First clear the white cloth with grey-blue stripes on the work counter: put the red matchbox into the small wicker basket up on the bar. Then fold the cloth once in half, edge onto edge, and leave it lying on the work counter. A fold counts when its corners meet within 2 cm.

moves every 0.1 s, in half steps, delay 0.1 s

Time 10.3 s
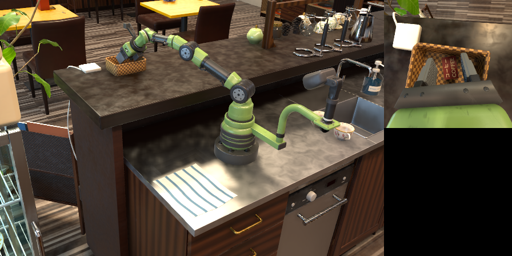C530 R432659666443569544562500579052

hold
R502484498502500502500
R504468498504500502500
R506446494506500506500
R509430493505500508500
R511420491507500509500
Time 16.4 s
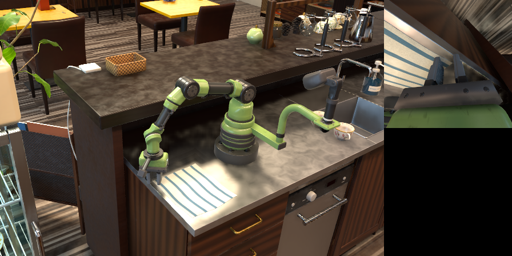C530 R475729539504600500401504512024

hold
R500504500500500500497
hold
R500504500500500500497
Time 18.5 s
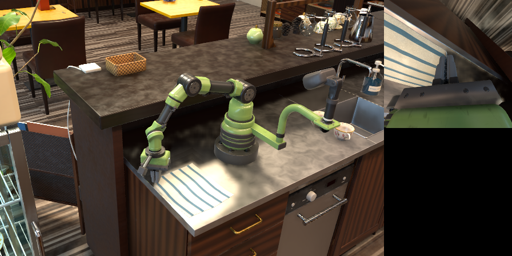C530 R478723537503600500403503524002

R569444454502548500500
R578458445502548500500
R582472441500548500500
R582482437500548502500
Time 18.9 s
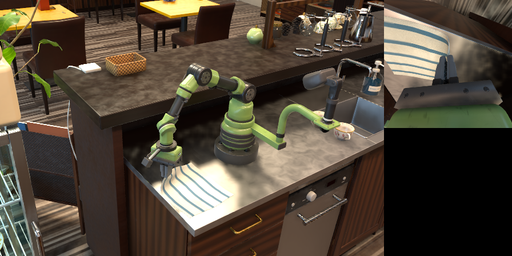C530 R489713529501600500413501549002

R580490437500546502500
R570494443500540500500
R555498456500530500500
R534500472500518500500
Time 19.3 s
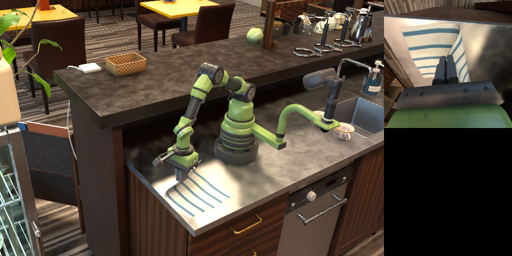C530 R502712519500600500428500569002

hold
R506500494
hold
hold
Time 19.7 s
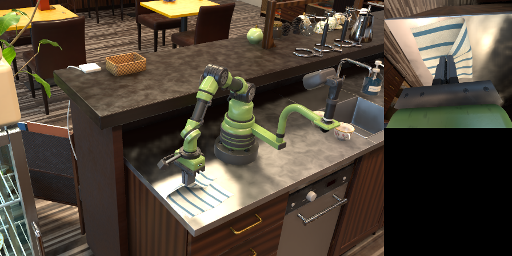C530 R505712517500600500432500573002

hold
R501506482500516500500
R505514462500534500500
R508522438500556500500
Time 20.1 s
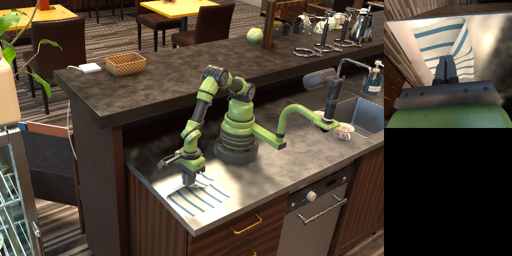C530 R505712514500600500438500578002

R513526427498568500500
R513534425498572500500
R513540431498572500500
R510544441498566500500
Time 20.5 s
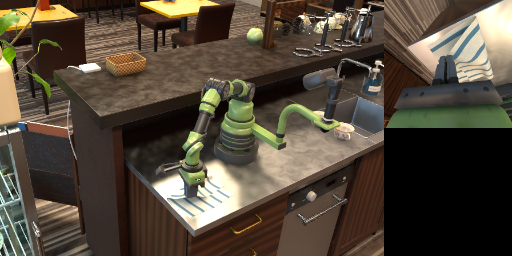C530 R507718502500600500473500596002

R507546452498560500500
R505544462498550500500
R504540470500542500500
R503526480500528500500
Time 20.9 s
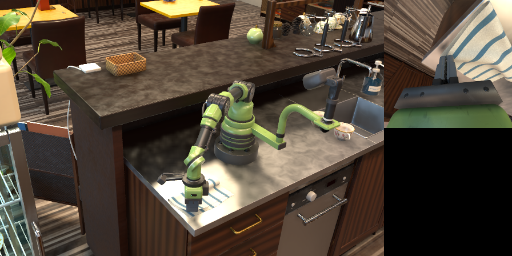C530 R508725495500600500504500600002

R503514490
hold
hold
hold
R500500500500500500528
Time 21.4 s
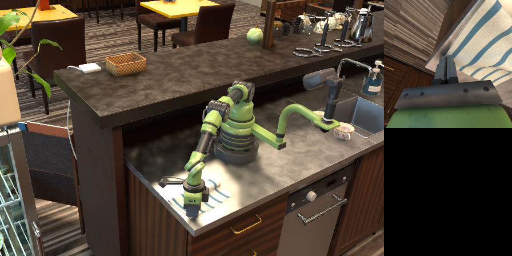C530 R508727494500600500510500600002

hold
hold
hold
hold
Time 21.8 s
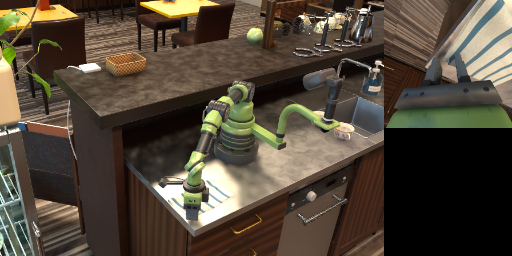C530 R508727494500600500510500600030

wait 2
R500484500
R500466502
R503440508
R507422518
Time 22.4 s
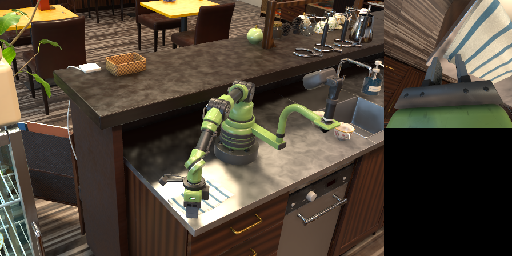C530 R509722495500600500510500600030

R514406529
R519396539
R521396545
R521404545
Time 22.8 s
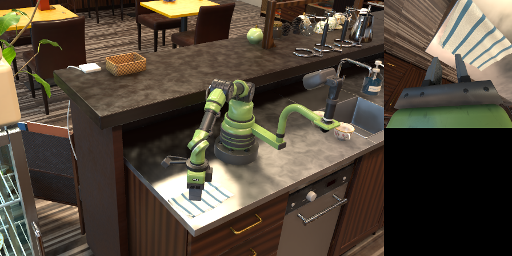C530 R511706500500600499510501600030

R518424537
R512444527
R507468516
hold
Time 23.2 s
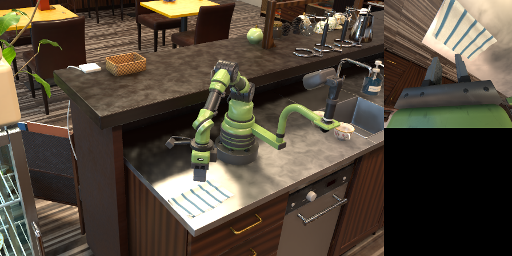C530 R513695505500600499510501600030

hold
hold
hold
hold
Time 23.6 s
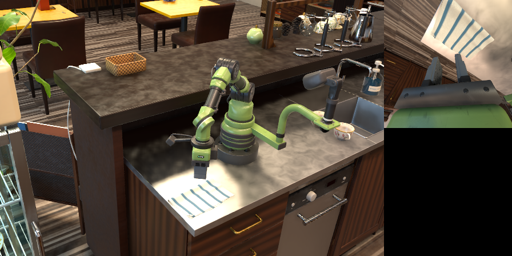C530 R514694506500600500510500600030

hold
hold
hold
hold
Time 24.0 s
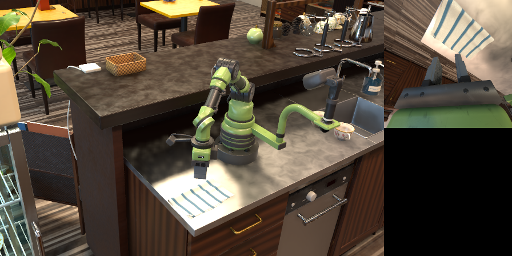C530 R514694506500600500510500600030

hold
hold
hold
hold
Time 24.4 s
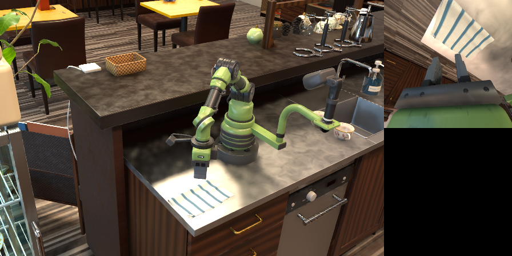C530 R514694506500600500510500600030

done
